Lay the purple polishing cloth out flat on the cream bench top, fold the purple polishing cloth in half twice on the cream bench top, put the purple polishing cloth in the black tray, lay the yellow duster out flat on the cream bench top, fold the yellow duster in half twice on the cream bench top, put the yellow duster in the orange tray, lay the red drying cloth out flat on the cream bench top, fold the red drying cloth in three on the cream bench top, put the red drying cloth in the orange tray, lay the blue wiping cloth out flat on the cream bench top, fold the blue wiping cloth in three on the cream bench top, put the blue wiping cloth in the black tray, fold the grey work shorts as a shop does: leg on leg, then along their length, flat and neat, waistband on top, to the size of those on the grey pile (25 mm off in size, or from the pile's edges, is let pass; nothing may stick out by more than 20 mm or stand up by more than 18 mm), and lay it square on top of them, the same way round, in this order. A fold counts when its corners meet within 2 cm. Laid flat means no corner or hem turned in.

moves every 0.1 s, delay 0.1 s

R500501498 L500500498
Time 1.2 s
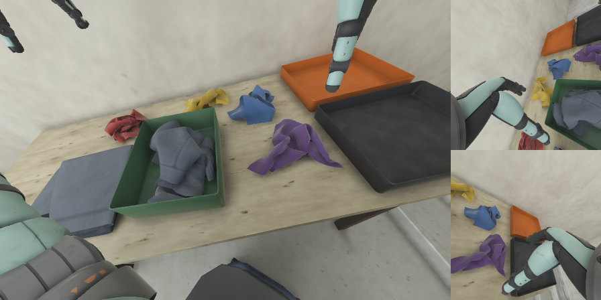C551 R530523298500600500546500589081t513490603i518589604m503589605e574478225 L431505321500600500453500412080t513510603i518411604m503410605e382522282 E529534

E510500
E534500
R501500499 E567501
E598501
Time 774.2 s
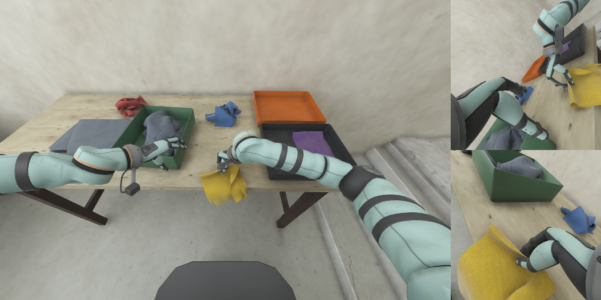C550 R496623327486596475457517589002t513531604i517546605m504546605e583583292 L459596322527591531440541431079t513507604i518415606m504415605e373540259 E500540

L509506497494493499500t500488500i500510500m500512500
L511508497493491499500t500489500i500510500m500512500
R500501499 L512508496492490499500t500490500i500510500m500510500
L512508496492490499500t500495500i500508500m500505500e510504517
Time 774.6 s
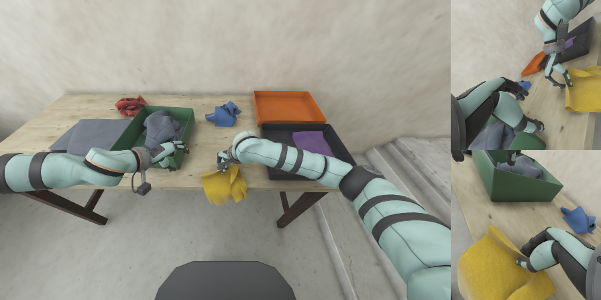C550 R496623327486596475457517589002t513531604i517546605m504546605e583583292 L463599321525594525449534421053t513493605i518426606m504428605e375543264 E500540

L512507496492490498500t500496500i500502500m500504500
L512507496492490498500t500501500m500501500
L512509496491490499500t500496499i500502499m500502499
L512509497492490499500t500499500i500501500m500501500
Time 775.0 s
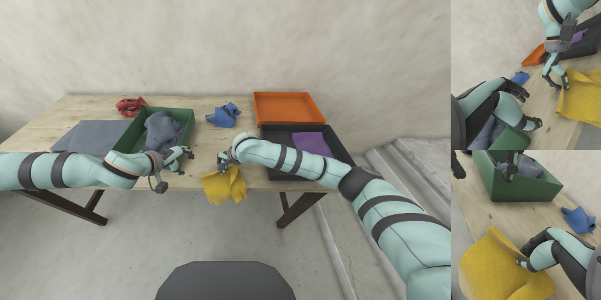C550 R496624327486596474457517589002t513532604i517546605m504546605e582583292 L468603320525596516463525410045t513490605i518431606m504433605e379546272 E500540

L512508498492490498500t500498500i500501500
L510508499493490497500t500501500i500501500
L509508500494490497500
L509509500494490497500
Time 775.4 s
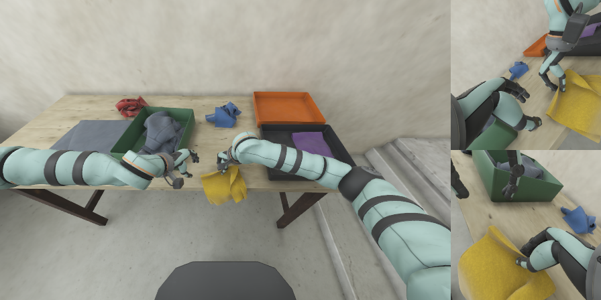C550 R496624327486596475457517589002t513532604i517546605m504546605e582583292 L473607320526596509478514403042t513488604i518433606m504434605e384550278 E500540

L509510500494489496500
L509510500494489496500e512508512
L510510500494490496500
L509510501494490497500
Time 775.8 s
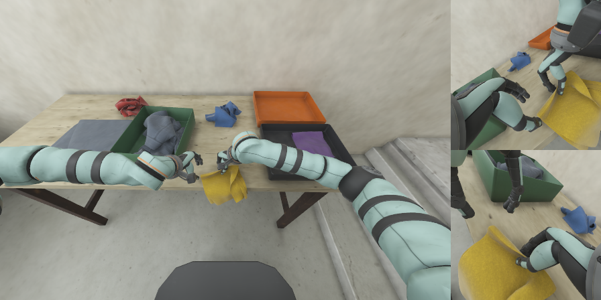C550 R496624327486596475457517589002t513532604i517546605m504546605e582583292 L477610320531595504495506400043t513489604i518433605m504434605e389554283 E500540

L507509501496493498500
L505509499498497499500
L503510499
L503511500
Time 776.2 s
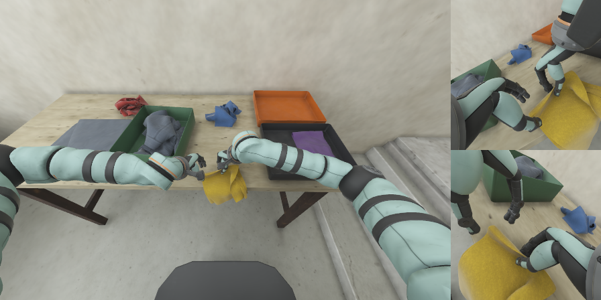C550 R496623327486596475457517589002t513532604i517546605m504546605e582583292 L480614320533594501504500400043t513489604i518433605m504434605e393557286 E500540

L504512499
L504511499
L503511499
L503511499
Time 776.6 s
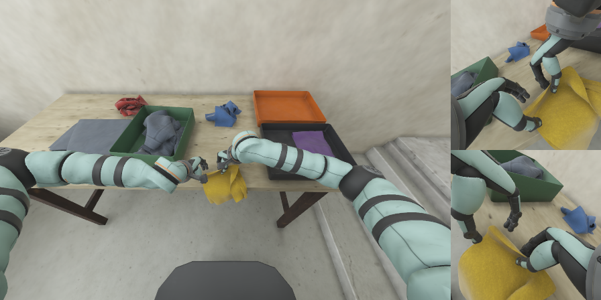C550 R496623327486596475457517589002t513532604i517546605m504546605e582583292 L481619320533594501504500400043t513489604i518433605m504434605e395561286 E500540

L502508499
L501506499
hold
hold
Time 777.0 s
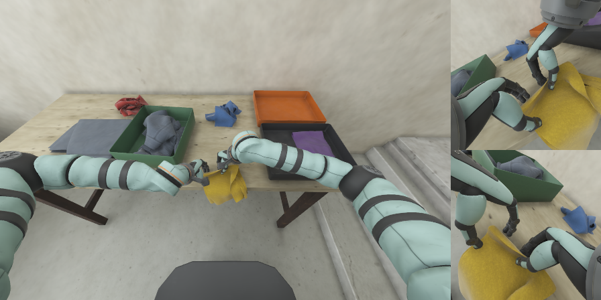C550 R496623327486596475457517589002t513532604i517546605m504546605e582583292 L482622320533594501504500400043t513489604i518433605m504434605e396564286 E500540

hold
L501500499t500494500i500506500m500506500
Lt500489500i500511500m500511500
L500500498t500488500i500512500m500512500
L500500498501499499500t500489500i500511500m500511500
L500499499t500492500i500506500m500506500
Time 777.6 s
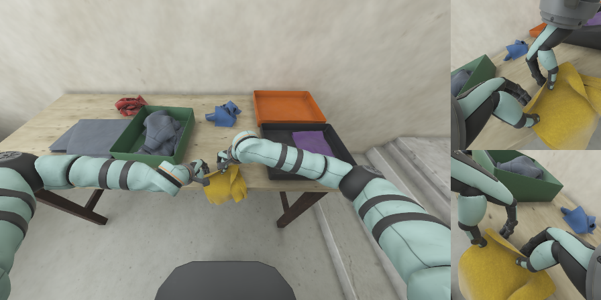C550 R496623327486596475457517589002t513532604i517546605m504546605e582583292 L482622320534594502504500400021t513478604i518444606m504445606e396565286 E500540

L501499499500500500500t500497500i500504500m500504500
Rm500497499 Lt500501500
Lt500496499i500505499m500503499
Lt501492498i500507498m500504499
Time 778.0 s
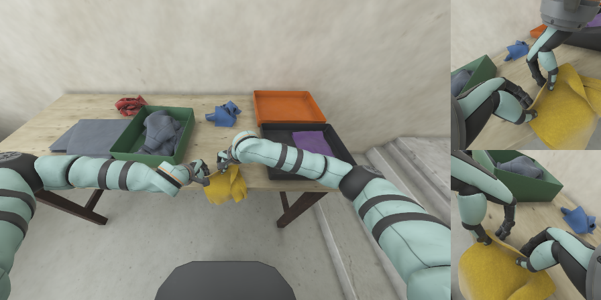C550 R496623327486596475457517589002t513532604i517546605m504546605e582583292 L482621320534594502504500400012t513474605i518449606m504450606e396565286 E500540

Rt500506498 Lm500503499
Ri500495498 Lm500502499
Lt500498499
Lt500499500i499502499
Lt500496499i499504499m500501500
Li499505499
Lt500495499m500502500
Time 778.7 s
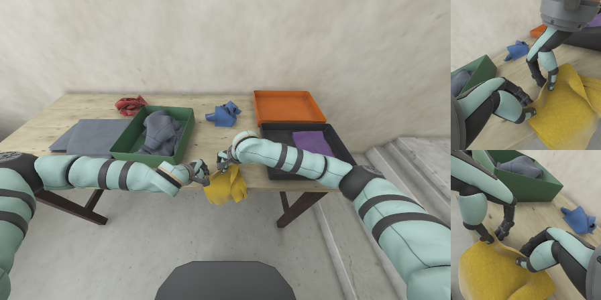C550 R496623327486596475457517589002t513531604i517546605m504546605e582583292 L482621320534594502504500400003t513469604i517453605m504453605e396565286 E500540

hold
Lt500494498i500506498
Lm500503499
hold
Rt500504499i500496499m500499499
Rt500499500i500502500m500503500
Rt500494500i500507500m500507500
Rt499493500i500508500m500508500
hold
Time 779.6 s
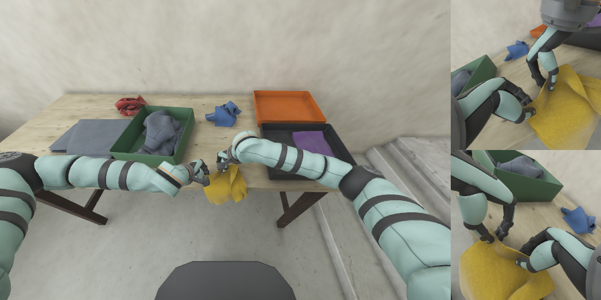C550 R496623327486596475457517589006t513530604i517548605m504549605e582583292 L482621320534594502504500400002t513469604i518454605m504454605e396565286 E500540

Rt500497500
hold
hold
hold
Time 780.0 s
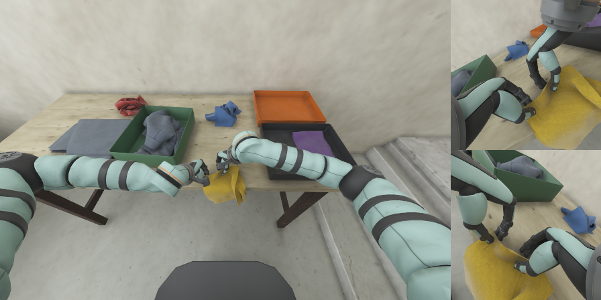C550 R496623327486596475457517589018t513524604i518554606m504555605e582583292 L482621320534594502504500400002t513469604i518454605m504454605e396565286 E500540

hold
hold
hold
R501500500
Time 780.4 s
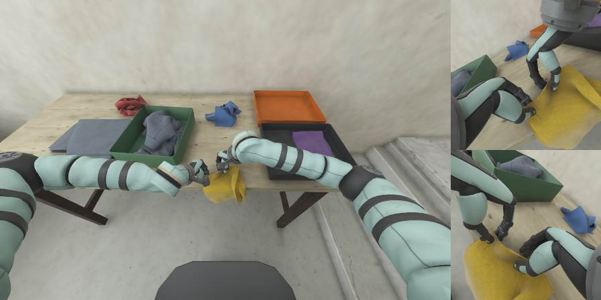C550 R496623327486596475457517589018t513524604i518555606m504555605e582583292 L482621320534594502504500400002t513469604i518454605m504454605e396565286 E500540

R503500500500501501500
R505500501
R506500502501501501500
R507500502501501501500
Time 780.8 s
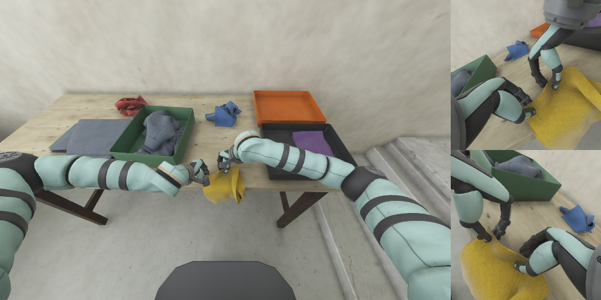C550 R498623327485596475458517589018t513524604i518555606m504555605e584583291 L482621320534594502504500400002t513469604i518454605m504454605e396565286 E500540

R507499501501501501500
R507499501501501501500
R508500501501502501500
R508501501501502501500
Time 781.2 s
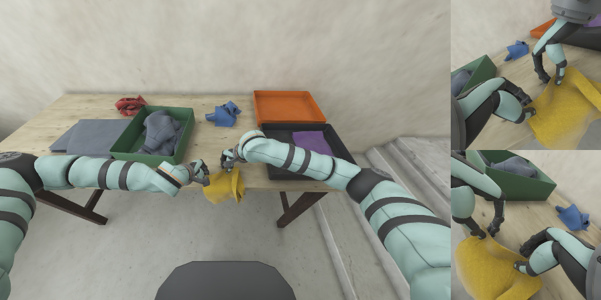C550 R501623329483596477460515590018t513524604i518555606m504555605e586583290 L482621320534594502504500400002t513469604i518454605m504454605e396565286 E500540

R507500501501502501500
R507500500501503501500
R508500499501503501500
R508500500501503501500
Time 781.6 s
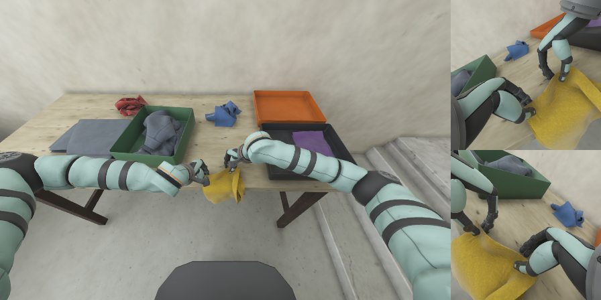C550 R504623329480596479463513592018t513524604i518555606m504555605e590583288 L482621320534594502504500400002t513469604i518454605m504454605e396565286 E500540

R507500500501504501500
R507501499501504501500
R507501499500503501500
R506501499500502500500
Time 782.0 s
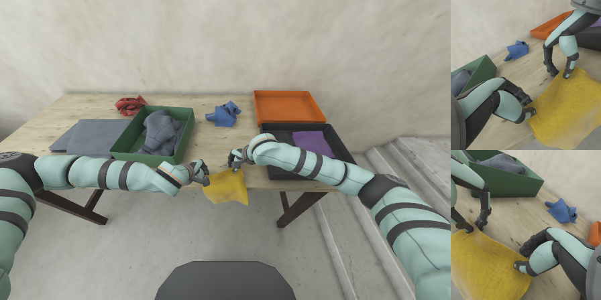C550 R507622329477596481468511594018t513524604i518555606m504555605e593584286 L482621320534594502504500400002t513469604i518454605m504454605e396565286 E500540

R504501499501502500500
hold
R501500500
hold
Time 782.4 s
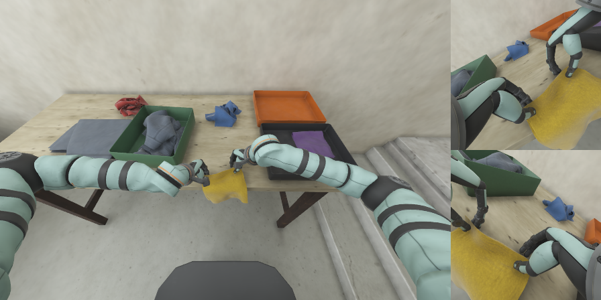C550 R508623329477596482470510595018t513524604i518555606m504555605e594584285 L482621320534594502504500400002t513469604i518454605m504454605e396565286 E500540

hold
hold
hold
hold
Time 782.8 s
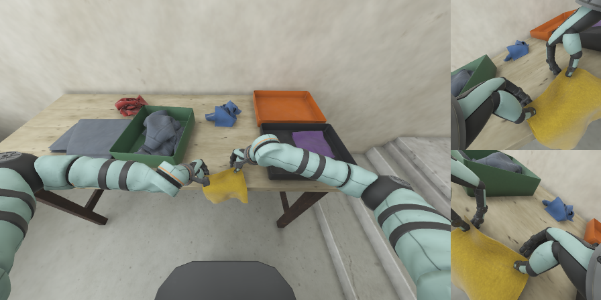C550 R508622330477596482470510595018t513524604i518555606m504555605e594584285 L482621320534594502504500400002t513469604i518454605m504454605e396565286 E500540

hold
hold
hold
hold
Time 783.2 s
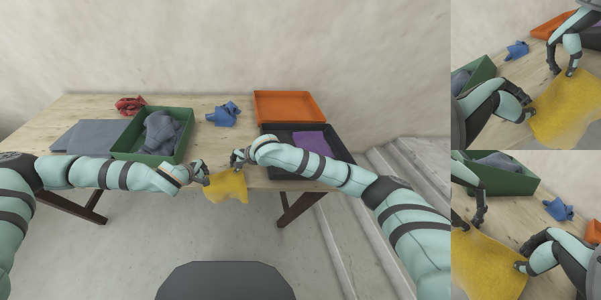C550 R508622330477596482470510595018t513524604i518555606m504555605e594584285 L482621320534594502504500400002t513469604i518454605m504454605e396565286 E500540

R500498497501500499500
R500495495503500498500
R499493493505500496500
R499493491506500495500
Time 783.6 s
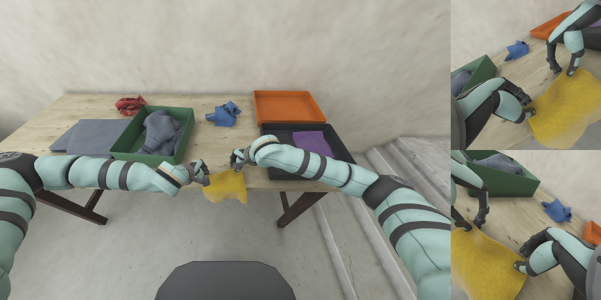C550 R508621328479597485470508595018t513524604i518555606m504555605e594584285 L482621320534594502504500400002t513469604i518454605m504454605e396565286 E500540

R499497489506500495500
R499502488506500496500
R499505490504500497500
R499507493502500498500
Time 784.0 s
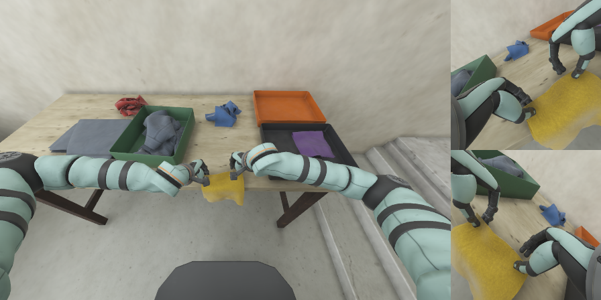C550 R508620324486599494471501596018t513524604i518555606m504555605e594584286 L482621320534594502504500400002t513469604i518454605m504454605e396565286 E500540

R499508497
R499509498
R500508499
R500506499
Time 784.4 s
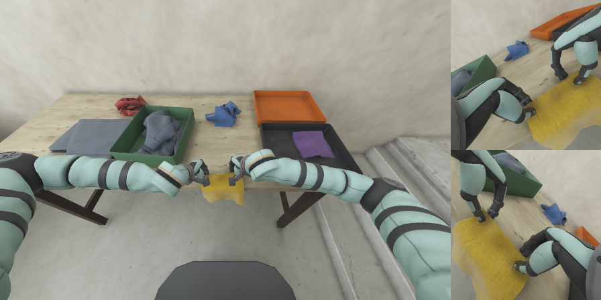C550 R508623323487599495471501596018t513524604i518555606m504555605e593586285 L482621320534594502504500400002t513469604i518454605m504454605e396565286 E500540

hold
hold
hold
hold
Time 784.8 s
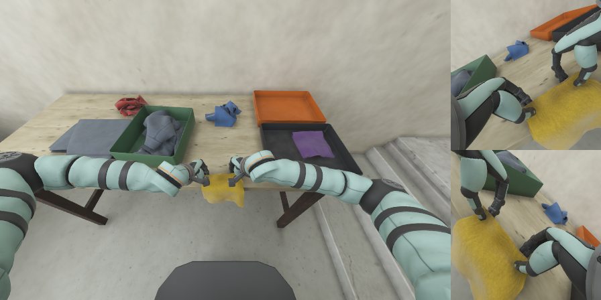C550 R508624323487599495471501596018t513524604i518555606m504555605e593587284 L482621320534594502504500400002t513469604i518454605m504454605e396565286 E500540

Rt499500501
R500502499
hold
hold
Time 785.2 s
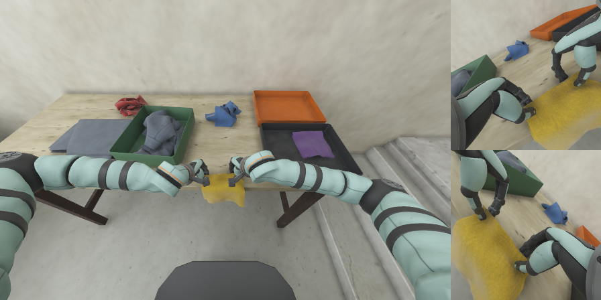C550 R508624323487599495471501596018t512524605i518555606m504555605e593587284 L482621320534594502504500400002t513469604i518454605m504454605e396565286 E500540

hold
R500502500
hold
Rt500500499
